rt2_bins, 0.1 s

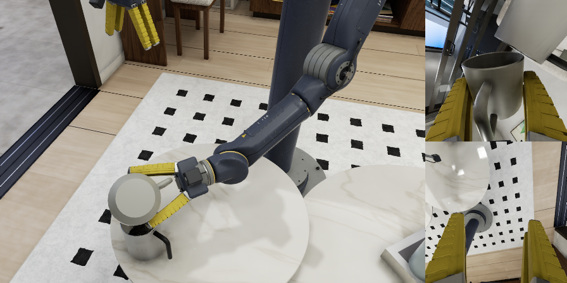R 558 -161 904, 0 0 -100, 20 -98 0, 110. L 782 157 715, 97 -26 0, 21 79 -58, 98. Camera 974 606 1325, -50 -53 -68, -74 68 1

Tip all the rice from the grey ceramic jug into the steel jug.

0 128 128 128 128 128 128 0 128 129 129 127 129 128 49
